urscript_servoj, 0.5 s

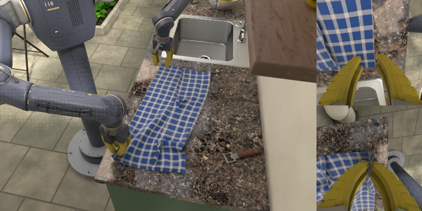R joints 89 19 -104 75 -113 91 -91, 684 -99 32, -1 0 -100, -88 -48 1, 1. L joints 78 75 -96 140 105 -97 42, 350 357 34, 0 -1 -100, -81 -59 0, 40. Camera 1191 -277 837, -55 40 -73, 59 81 0
servoj([1.5613, 0.3345, -1.8211, 1.3040, -1.9752, 1.5854, -1.5800]) # right
rq_move(253) # right
servoj([1.3666, 1.3027, -1.6682, 2.4409, 1.8274, -1.7005, 0.7402]) # left
rq_move(163) # left

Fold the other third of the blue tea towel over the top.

servoj([1.2977, 1.2831, -1.6855, 2.4215, 1.7292, -1.6484, 0.7321]) # left
rq_move(166) # left
